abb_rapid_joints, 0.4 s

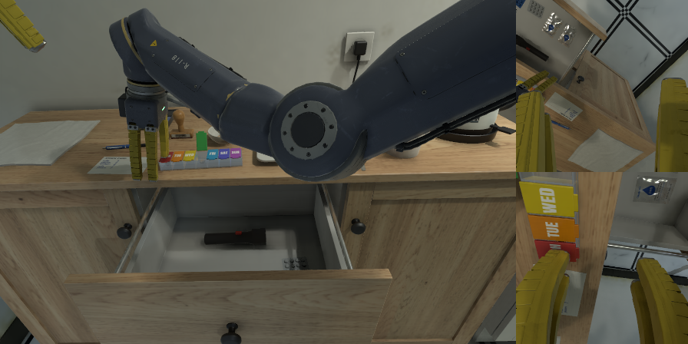R joints 49 -16 26 66 112 124 94, 747 -192 854, 15 8 -99, -47 88 -1, 70. L joints 88 8 -73 59 127 -131 76, 724 31 1109, 0 0 -100, 36 93 0, 110. Camera 312 175 1163, 38 -75 -54, -90 -44 -4
T_ROB_R: MoveAbsJ [49.0,-16.0,25.9,66.2,112.5,124.0,93.7], vmax, fine, tool0;
T_ROB_R: g_MoveTo 70.3;
T_ROB_L: MoveAbsJ [88.3,7.6,-72.6,59.0,126.9,-130.6,76.4], vmax, fine, tool0;
T_ROB_L: g_MoveTo 110.1;

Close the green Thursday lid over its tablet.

T_ROB_R: MoveAbsJ [49.4,-10.9,22.5,66.3,115.0,129.4,90.8], vmax, fine, tool0;
T_ROB_R: g_MoveTo 70.1;
